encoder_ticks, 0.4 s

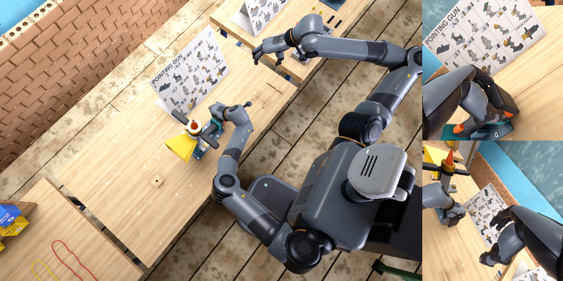R joints 128 127 -119 132 96 -59 9, 470 -370 396, 0 0 -100, 94 34 0, 66, tips 17 6 124, 27 88 125, 6 89 124, -13 40 67. L joints 78 7 -100 72 41 -59 94, 570 -185 99, -1 1 -100, -98 18 1, 53, tips 18 -10 124, 26 -79 124, 6 -79 124, -14 -43 56. Torso joints 684. Base. Camera 354 270 1302, 15 -25 -96, -86 -51 0
3501,3494,691,3555,3135,1378,2153,66,17,6,124,27,88,125,6,89,124,-13,40,67,2938,2125,915,2868,2519,1382,3121,53,18,-10,124,26,-79,124,6,-79,124,-14,-43,56,684,0,0,2048

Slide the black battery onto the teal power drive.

3501,3494,691,3555,3135,1378,2153,66,17,5,124,27,88,125,6,88,124,-13,40,67,2939,2126,916,2869,2521,1383,3117,59,18,-6,124,27,-83,124,6,-83,124,-13,-43,56,684,0,0,2048
